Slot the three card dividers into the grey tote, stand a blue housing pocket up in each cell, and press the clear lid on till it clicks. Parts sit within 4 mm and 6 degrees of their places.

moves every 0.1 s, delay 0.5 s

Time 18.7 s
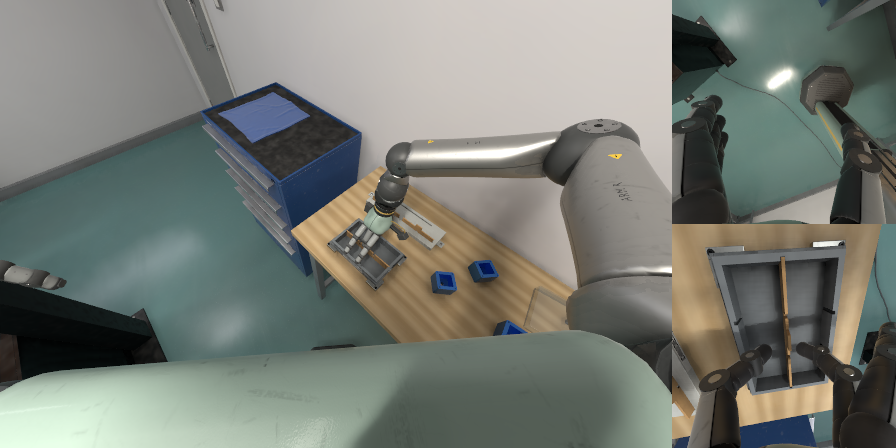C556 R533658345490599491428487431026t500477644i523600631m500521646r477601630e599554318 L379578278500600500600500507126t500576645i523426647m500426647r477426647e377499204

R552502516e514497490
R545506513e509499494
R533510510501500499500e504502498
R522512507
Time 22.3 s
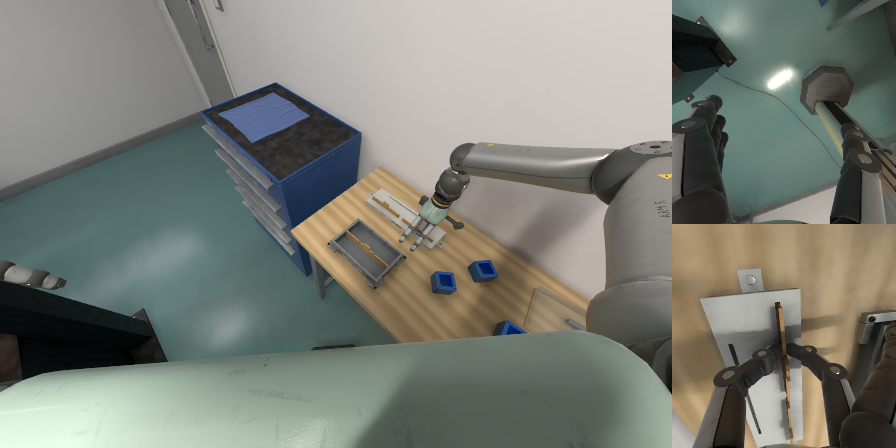C556 R578670360492599492428489432000t500490645i523602629m500508646r477603629e612557310 L379578278500600500600500507126t500576645i523426647m500426647r477426647e376499204

R500494499i500493504r500494504
R500489499i500493504r500496503
R499483499500498500500i500493504m500458466r500497502
R498478499500494500500i500493504r500497502
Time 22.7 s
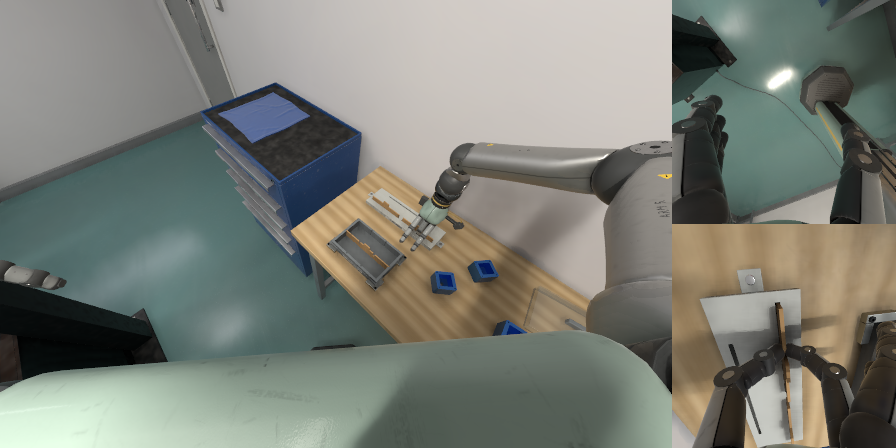C556 R578670360492599492428489432000t500492643i523596634m500507645r477596635e612557310 L379578278500600500600500507126t500576645i523426647m500426647r477426647e376499204

R494477496501488500500i500494503r500499501
R490478494501482500500i500494503r500499501
R485481491500478500500
R480483489500476501500i500496502r500500499e493487505
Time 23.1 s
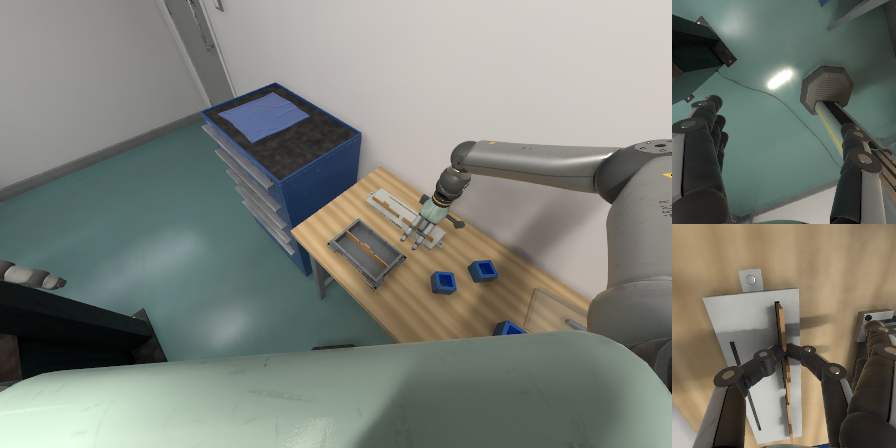C556 R578667359492599492428489432000t500492643i523588640m500507645r477590639e613555309 L379578278500600500600500507126t500576645i523426647m500426647r477426647e376499204

R476486487501473501500e491486506
R472488486501471501500r500499500
R470492485500470500500r500494503
R469494486500470500500
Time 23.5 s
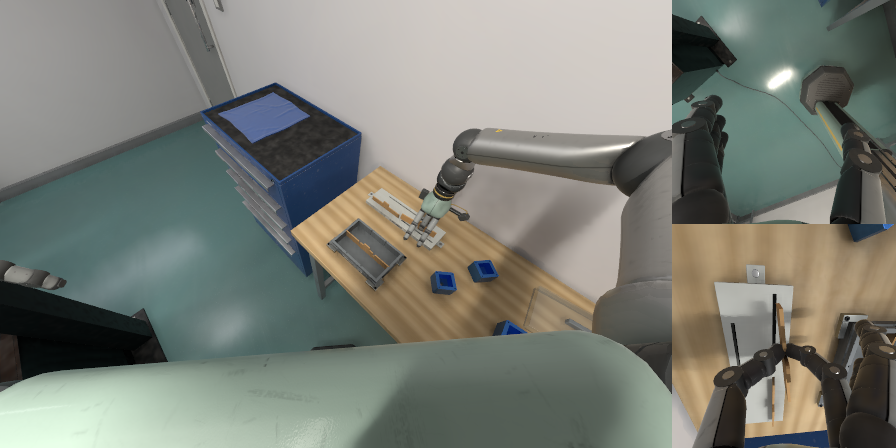C556 R574657357494599491448489415000t500492643i523580644m500507645r477588641e613550309 L379578278500600500600500507126t500576645i523426647m500426647r477426647e376499204

R467496485499469501500r500494503
R467497485499470502500r500495502
R468499484499470502500
R470502484499470501500e476495513
